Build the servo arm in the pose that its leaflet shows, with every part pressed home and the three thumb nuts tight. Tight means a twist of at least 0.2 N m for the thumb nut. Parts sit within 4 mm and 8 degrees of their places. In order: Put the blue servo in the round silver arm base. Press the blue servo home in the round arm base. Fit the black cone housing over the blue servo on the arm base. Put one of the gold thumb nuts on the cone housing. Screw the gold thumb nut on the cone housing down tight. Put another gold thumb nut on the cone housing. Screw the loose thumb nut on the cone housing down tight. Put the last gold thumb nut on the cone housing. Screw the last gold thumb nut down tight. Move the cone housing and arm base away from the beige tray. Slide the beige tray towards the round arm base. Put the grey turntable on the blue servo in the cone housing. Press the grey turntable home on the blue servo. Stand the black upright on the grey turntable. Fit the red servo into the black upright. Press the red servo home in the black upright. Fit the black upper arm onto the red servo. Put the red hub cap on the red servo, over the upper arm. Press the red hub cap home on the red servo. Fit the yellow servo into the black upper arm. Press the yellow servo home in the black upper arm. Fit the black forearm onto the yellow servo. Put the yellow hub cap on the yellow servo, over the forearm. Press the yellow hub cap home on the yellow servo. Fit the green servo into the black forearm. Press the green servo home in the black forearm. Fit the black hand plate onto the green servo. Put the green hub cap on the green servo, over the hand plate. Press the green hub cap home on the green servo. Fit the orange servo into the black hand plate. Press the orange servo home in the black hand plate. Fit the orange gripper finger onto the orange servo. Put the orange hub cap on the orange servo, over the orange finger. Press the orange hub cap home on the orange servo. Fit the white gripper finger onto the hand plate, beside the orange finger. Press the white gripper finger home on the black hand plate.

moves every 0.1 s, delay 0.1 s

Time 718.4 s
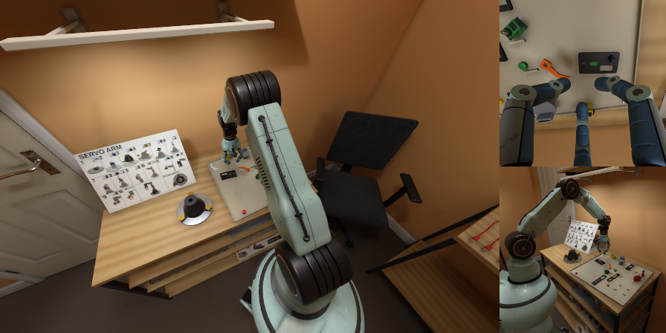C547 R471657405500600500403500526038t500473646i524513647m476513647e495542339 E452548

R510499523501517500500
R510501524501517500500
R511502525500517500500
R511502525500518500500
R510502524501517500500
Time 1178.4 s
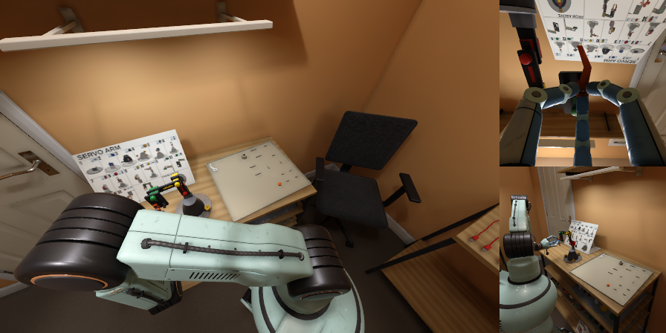C547 R409641319460496592419454463012t500486645i513507645m488507645e441557269 E452548

R499501502
R499501502
R499500502
R500500502
R500500502
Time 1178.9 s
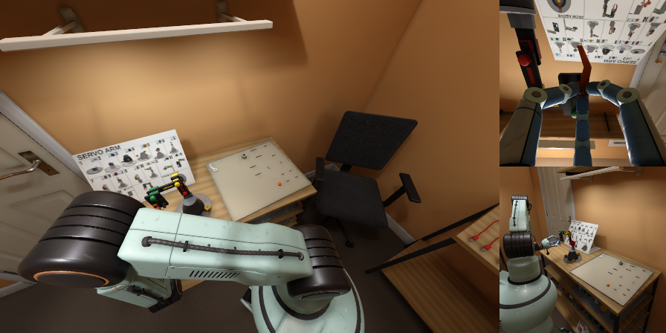C547 R409641320460496592419454463012t500486645i513507645m488507645e441557269 E452548

hold
R499500501
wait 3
Rt500502499i496498498m503498498
Rt500497500i501501499m499501500
Rt500492501i506504501m494504501
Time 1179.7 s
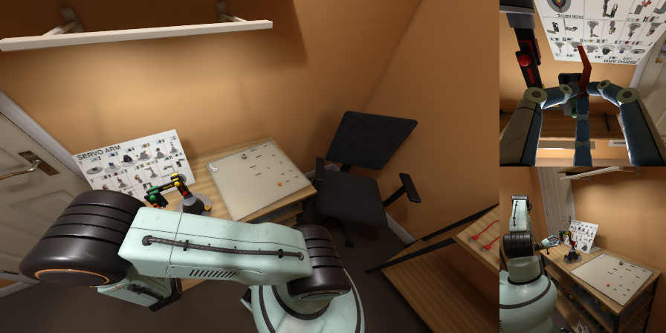C547 R409641320460496592419454463012t500486645i513507645m488507645e441557270 E452548

Rt500491502i507505502m492505502
hold
Rm497502501
R501500499t500499500
R501500498i501500500
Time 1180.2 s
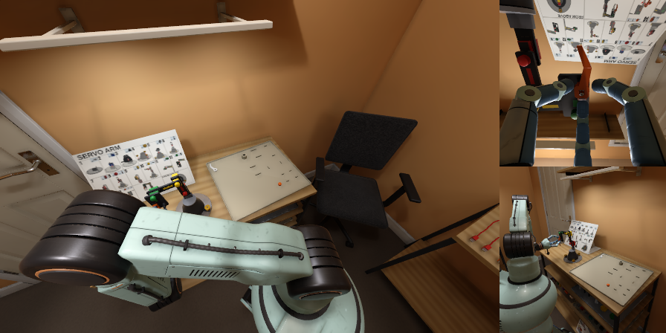C547 R409641321460496592419454463029t500477647i519512647m480512647e441557270 E452548

R502500495
R504500490
R506501486
R507501484
R506500486
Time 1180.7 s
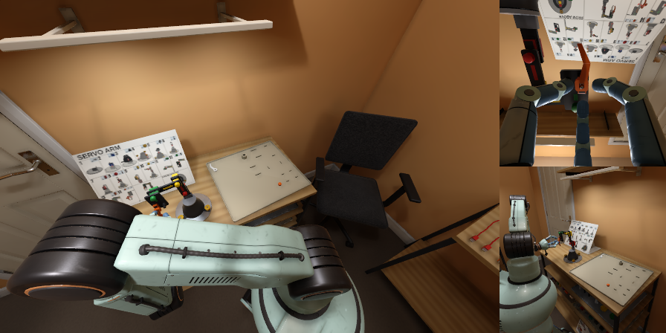C547 R411641316460496591419454463030t500477647i520512647m480512647e441557266 E452548

R505500489
R503501493
hold
R500500500
hold
hold
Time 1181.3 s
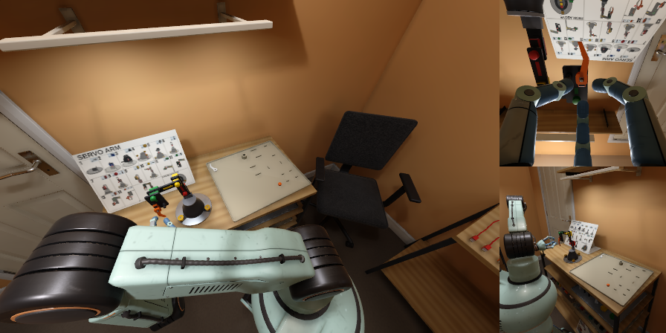C547 R413642311460496592419454463030t500477647i520512647m480512647e441558262 E452548

R506499501t500501500
R513498502
R525496504
R535495507500501500500
R540495510499503500500
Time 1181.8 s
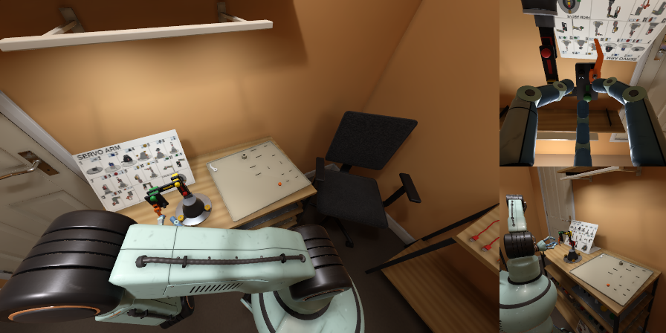C547 R421640313460496591419454463029t500478647i520512647m480512647e442556262 E452548

R543496513499505500500
R540498516499508500500
R536500519499512500500
R531502522498516500500
R529503524497518500500
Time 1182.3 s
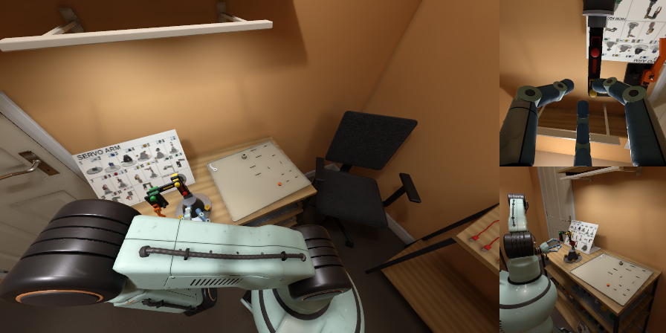C547 R442639321473498596415453475029t500478647i520512647m480512647e442555265 E452548

R529503524497518500500
R528504523497518500500
R529505520496519500500
R529504516496518500500
R529504514497517501500
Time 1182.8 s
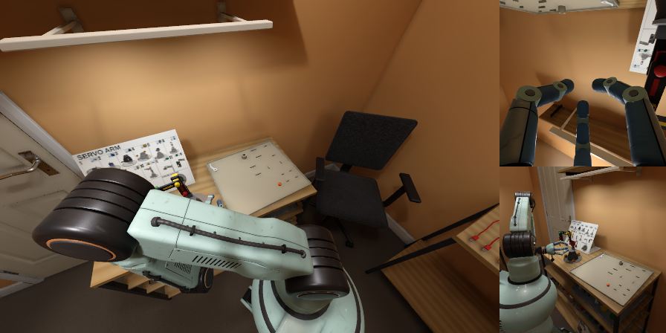C547 R460641333507505600412453508029t500478647i520512647m480512647e444553276 E452548

R530505512497517502500
R529505511496517502500
R530505510496518502500
R529505508496518502500
R527505505496517503500
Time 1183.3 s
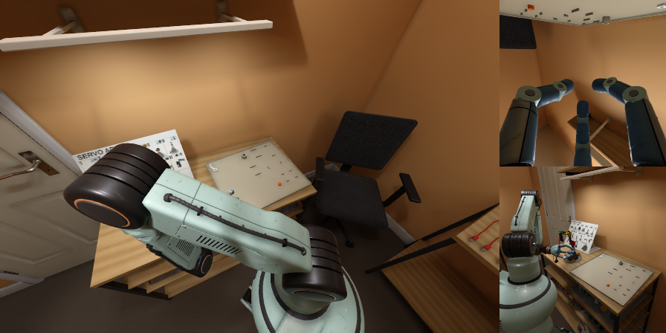C547 R477644339538512592422452539029t500478647i520512647m480512647e446551287 E452548

R527506503497517504500
R526507501497517504500
R525506499496517504500
R525506499496517504500
R524507498497517504500
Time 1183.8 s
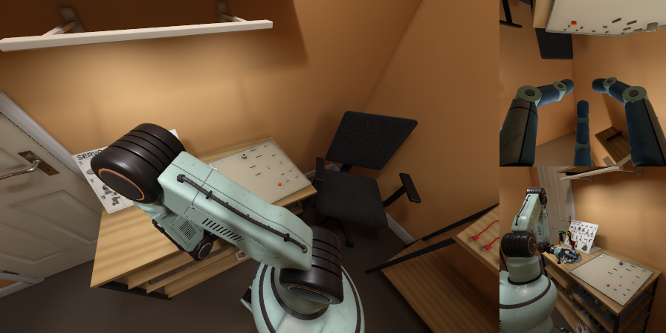C547 R492648339564521574442450564029t500478647i520512647m480512647e450548296 E452548

R522507497497517505500
R519507496497517506500
R518507494498517506500
R517508493498517506500
R515508493498516506500
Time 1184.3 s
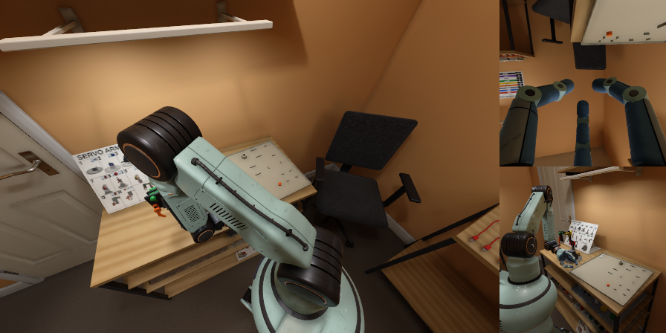C547 R504652336581531550470449581029t500478647i520512647m480512647e456546306 E452548

R515508493498516507500
R514508493498516507500
R511507494499516507500
R508507494500516507500
R507508494500516508500
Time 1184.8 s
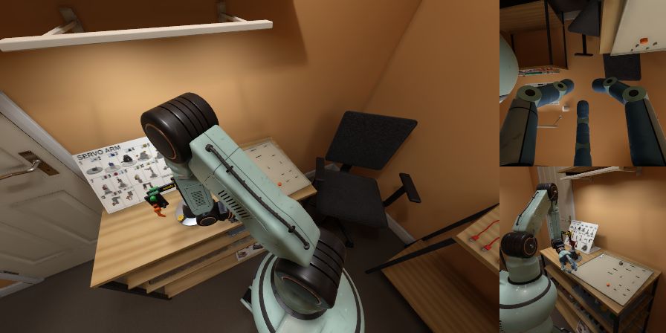C547 R511657331587543523503449586029t500478647i520512647m480512647e462544314 E452548

R505508494500515508500
R505508494500515508500
R504508494500515508500
R502508496501516508500
R501508497502516509500
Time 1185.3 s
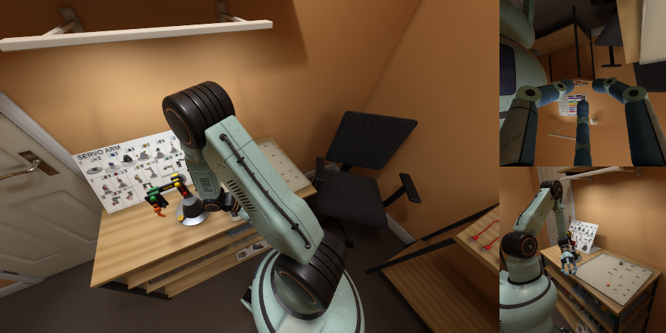C547 R514662327583556498535451580029t500478647i520512647m480512647e470541320 E452548

R500507499503515509500
R498507500503515508500
R497507501503515508500
R497507502503515509500
R497506503504516509500
